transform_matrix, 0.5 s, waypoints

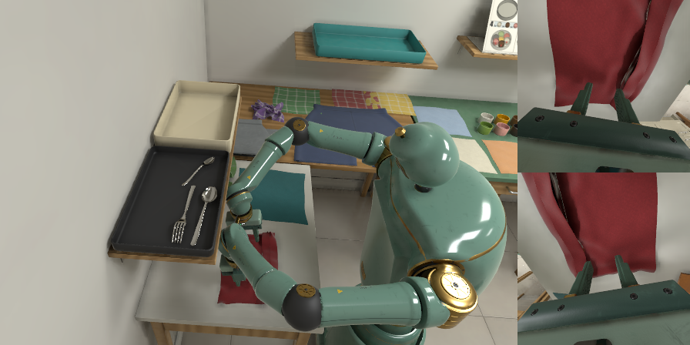R 533 -90 43, -21 0 -98, 98 0 -21, 41. L 532 71 41, -21 0 -98, -98 0 21, 41. Base. Camera 519 647 1028, 0 -74 -68, -100 -5 5
right matrix: 0.002 0.978 -0.207 0.533 1.000 -0.002 0.000 -0.090 -0.001 -0.207 -0.978 0.043; gripper: 0.041
left matrix: 0.002 -0.978 -0.209 0.532 -1.000 -0.002 -0.001 0.071 0.000 0.209 -0.978 0.041; gripper: 0.041
base: 0.000 0.000 0.000

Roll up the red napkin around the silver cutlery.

right matrix: 0.002 1.000 -0.004 0.592 1.000 -0.002 -0.001 -0.092 -0.001 -0.004 -1.000 0.020
left matrix: 0.003 -1.000 0.000 0.587 -1.000 -0.003 0.000 0.072 0.000 0.000 -1.000 0.021
